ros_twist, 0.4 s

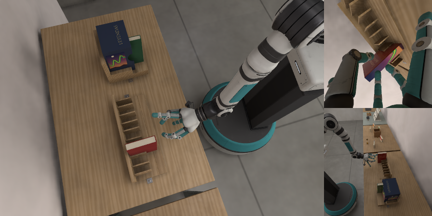R 664 242 133, 90 13 -42, -15 99 0, 42, tips 0 -29 147, 112 -36 130, 17 23 147, -17 24 147, -113 -37 129. Base. Camera 724 473 1039, -6 -34 -94, -99 14 2

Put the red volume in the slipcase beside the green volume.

twist: {linear: {x: -0.006, y: 0.103, z: -0.003}, angular: {x: 0.00, y: 0.00, z: 0.02}}
gripper: {position: 0.042}
thumb: {thumb_x: 0.000, thumb_y: 0.000, thumb_z: 0.000}
index: {index_x: 0.000, index_y: 0.000, index_z: 0.000}
middle: {middle_x: 0.000, middle_y: 0.000, middle_z: 0.000}
ring: {ring_x: 0.000, ring_y: 0.000, ring_z: 0.000}
little: {little_x: 0.000, little_y: 0.000, little_z: 0.000}
cmd_vel: {linear: {x: 0.000, y: 0.000}, angular: {z: 0.000}}
